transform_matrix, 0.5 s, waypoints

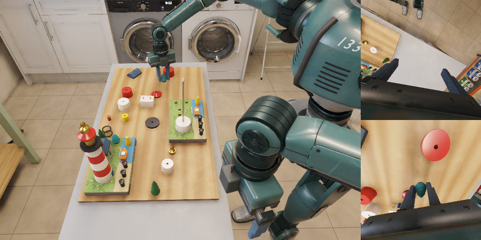R 412 -497 907, -1 14 -99, -100 -7 0, 28. L 420 240 1149, 0 0 -100, 0 100 0, 110. Base. Camera 582 422 1595, -18 -67 -72, -96 27 -1
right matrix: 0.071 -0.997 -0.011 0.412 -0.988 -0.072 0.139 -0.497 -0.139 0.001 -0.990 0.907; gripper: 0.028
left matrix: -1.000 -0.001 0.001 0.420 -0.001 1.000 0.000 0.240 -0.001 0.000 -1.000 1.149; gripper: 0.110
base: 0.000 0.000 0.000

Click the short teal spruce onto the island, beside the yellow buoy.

right matrix: -0.230 -0.973 0.026 0.369 -0.963 0.231 0.135 -0.372 -0.137 0.006 -0.991 0.938; gripper: 0.000
